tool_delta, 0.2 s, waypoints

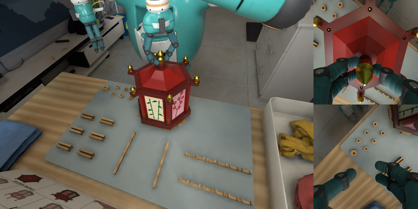R -252 292 586, 1 100 -3, 50 -3 -86, 30, tips 0 -24 145, 12 23 146, -12 23 147. L -5 290 467, 1 100 0, 97 -1 23, 18, tips 0 18 145, 12 -17 147, -12 -17 146. Base. Camera 1340, -5 74 67, 100 7 0

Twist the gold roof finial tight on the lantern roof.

R500500500t500501500i500500500m500501500 L500499500500500500502t500502500i500498500m500498500 B500500500
